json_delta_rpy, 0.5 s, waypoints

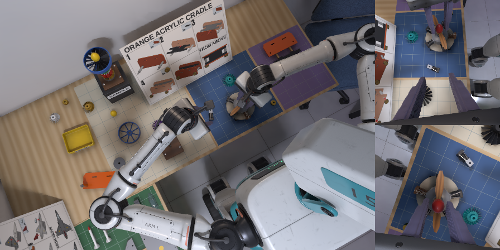R 391 -80 100, 0 0 -100, 96 26 0, 37. L 391 106 187, 6 -42 -91, -99 -14 0, 50. Base. Camera 228 259 1124, 17 -9 -98, -45 -89 0

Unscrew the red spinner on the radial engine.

{"right": {"position": {"x": 0.4, "y": 0.0, "z": -0.5}, "rotation": {"roll": 0.0, "pitch": 0.0, "yaw": -5.0}}, "left": {"position": {"x": -0.2, "y": 0.3, "z": -0.6}}, "base": {"forward": -0.2, "left": 0.0, "turn_left": 0.0}}
